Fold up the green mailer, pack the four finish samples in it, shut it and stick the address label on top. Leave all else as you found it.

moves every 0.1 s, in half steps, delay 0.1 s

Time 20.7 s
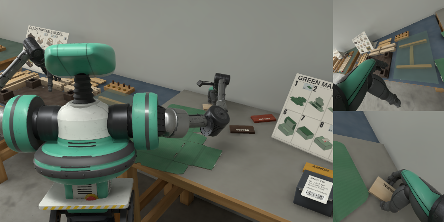C528 R561705634500600502493498600053t514510624i524578626m506578625r490540566l479539560e547666529 L380646580500600500500500400096t515512623i521394624m504394625r487393622l472396602e320653533

Rt502525497i499489498m500489497r500500497l500500498
Rt503540490i498482496m500481494l500500497
Rt504545487i498480496m499481494r500500497
R500502500t504545486i498478495m499480493r500500497l501500497
R498494500m499479493r500500497
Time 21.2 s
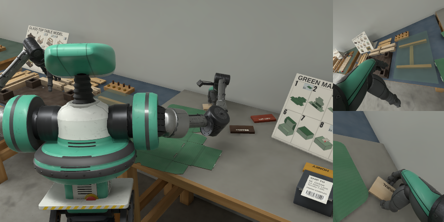C528 R561705634500600501493499600049t514513624i524577625m506576625r490540563l479539557e547666529 L380646580500600500500500400096t515512623i521394624m504394625r487393622l472396602e320653533

R499482496r500500497l501501498
R504468478r500500497l500501498
R512460455
R525466425500502500500r500501497l500500498
R532474404500504502500
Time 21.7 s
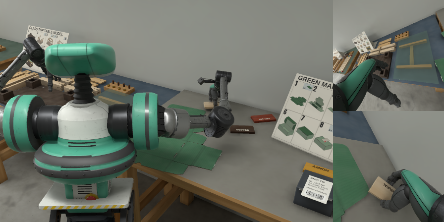C528 R563698626500600502494498600048t514513624i524577625m506576625r490540559l479540553e553664520 L380646580500600500500500400096t515512623i521394624m504394625r487393622l472396602e320653533

R536480395l500501498
R533480398
R528480403498500500500r499501499e526340405 Le500498500
R528482403498502500500e503330421
R538486397
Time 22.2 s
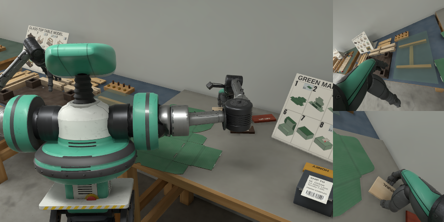C528 R570694600501600501495499600048t514513624i524577625m506576625r490541557l478541551e562633494 L380646580500600500500500400096t515512623i521394624m504394625r487393622l472396602e320653533

R547490390500506502500r500502499l500501499
R552496385500506502500
R554502381500506502500
R554506381500504502500
R556508382498504502500
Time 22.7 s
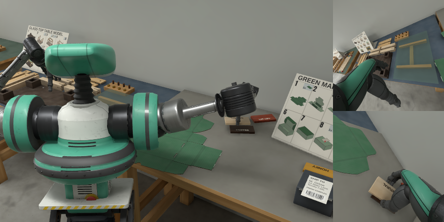C528 R582693571500600502500498600048t514513624i524577625m506576625r490543556l478542550e556617473 L380646580500600500500500400096t515512623i521394624m504394625r487393622l472396602e320653533

R558510384498504502500
R555514392498504500500
R547520402500504500500
R538530419e488514463
R529538438
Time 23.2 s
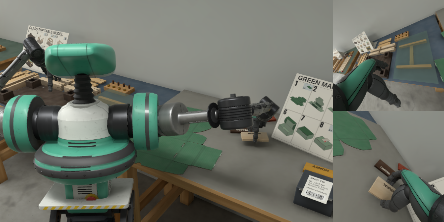C528 R595698545500600502503498600048t514513624i524577625m506576625r490543556l478542550e551620458 L380646580500600500500500400096t515512623i521394624m504394625r487393622l472396602e320653533

R518540463
R511534484498500500500
R503526494
R500518498
hold
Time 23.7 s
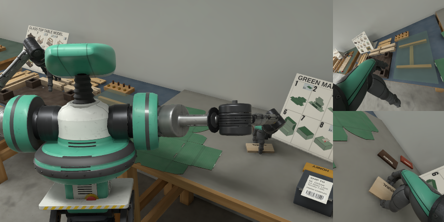C528 R597705540500600501503499600048t514513624i524577625m506576625r490543556l478542550e551623457 L380646580500600500500500400096t515512623i521394624m504394625r487393622l472396602e320653533

hold
hold
hold
R502502500500500500500
hold
hold
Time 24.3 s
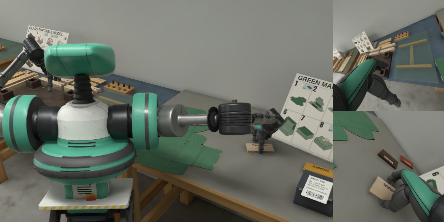C528 R597705540500600501503499600048t514513624i524577625m506576625r490543556l478542550e551623457 L380646580500600500500500400096t515512623i521394624m504394625r487393622l472396602e320653533

hold
hold
R500500500
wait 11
Rt503532493i498484497m500485496
Rt501509499i500495499m500495499
Rt500499500i500501500m500501500
Rt500499500i500501500m500501500
Rt500499500i500502500m500502500
Rt500499500i500502500m500502500
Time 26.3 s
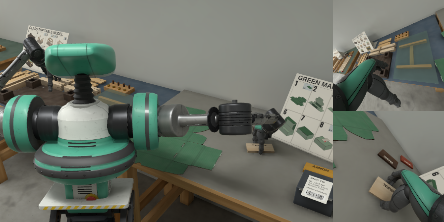C528 R597705540500600501503499600054t514510624i524580625m506579625r490543556l478542550e551623457 L380646580500600500500500400096t515512623i521394624m504394625r487393622l472396602e320653533

Rt500495500i500506500m500506500r500499502l500499501
Rt501497500i500505500m500507500r500498504l500499503
R500498500t501497500i500505500m500506500r500497505l501498506
R500494498t501493500i500508500m500510500r500499506l500499504
R500484500t500494500i500506500
R497458506t500497500m500504500r500501504l500500502
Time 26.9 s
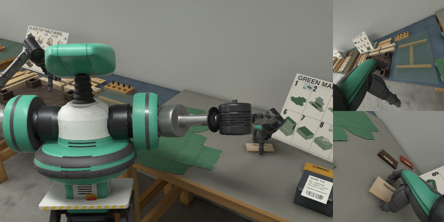C528 R598704540500600501503499600070t515504624i524589625m506590625r490540562l478540556e551622456 L380646580500600500500500400096t515512623i521394624m504394625r487393622l472396602e320653533

R493436519t500499500i500502500m500501500r500500502
R486440548500502500500r500500502
R478456580500504502500t500498500i500502500m500501500l501500502
R473470601r500499501
R471476609500504500500t500498500i500502500m500502500e521486568
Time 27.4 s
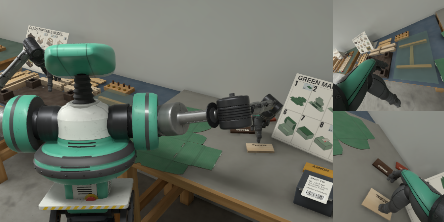C528 R594691552499600501505499600076t515501624i524592625m506592625r490541565l478540558e552617463 L380646580500600500500500400096t515512623i521394624m504394625r487393622l472396602e320653533

R470478606i500502500m500502500l500499501e519488570
R472480597502504500500t500499500m500502500e518496564
R478484571
R486490544
R495496519
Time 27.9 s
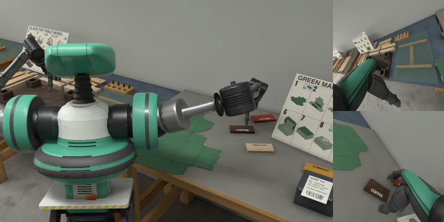C528 R588687575499600501507499600080t515499624i524594625m506595625r490540566l478539560e556616477 L380646580500600500500500400096t515512623i521394624m504394625r487393622l472396602e320653533

hold
hold
hold
hold
R500502500
R498516500500498500500
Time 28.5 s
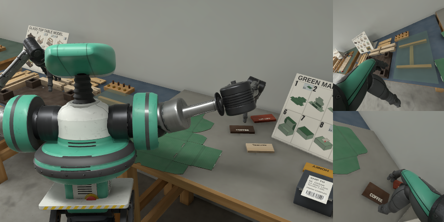C528 R587687577499600501507499600080t515499624i524594625m506595625r490540566l478539560e557617478 L380646580500600500500500400096t515512623i521394624m504394625r487393622l472396602e320653532

R496532499500494500500t500501500m500499500
R496550501500492500500i500499500
R496560501500492498500
R498560500
R500550500500498500500
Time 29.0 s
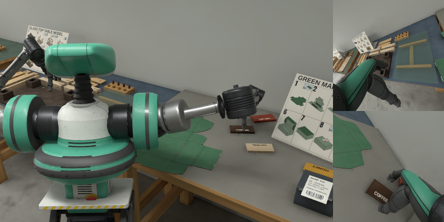C528 R587699577500600501502499600079t515500624i524594625m506594625r490540566l478539560e559622480 L380646580500600500500500400096t515512623i521394624m504394625r487393622l472396602e320653532

R500536500
R500526500
R500514498
hold
hold
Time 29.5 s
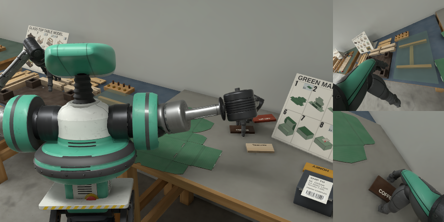C528 R587705577500600501502499600079t515500624i524594625m506594625r490540566l478539560e560624481 L380646580500600500500500400096t515512623i521394624m504394625r487393622l472396602e320653532

Rt500503500i500497500m500497500
Rt500505500i500495500m500495500
Rt500505500i500495500
Rt500506500i500495500m500495500
Rt500506500i500495500m500495500
Ri500495500m500495500
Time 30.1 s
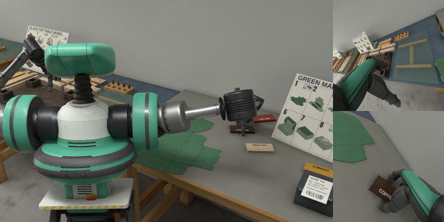C528 R587705577500600501502499600067t515505624i524586625m506589625r490540566l478539560e560624481 L380646580500600500500500400096t515512623i521394624m504394625r487393622l472396602e320653532

Rt500506500i500495500m500495500
Rt500506500i500495500m500495500
Ri500495500m500495500
Rt500506500i500495500m500495500
Ri500495500m500495500
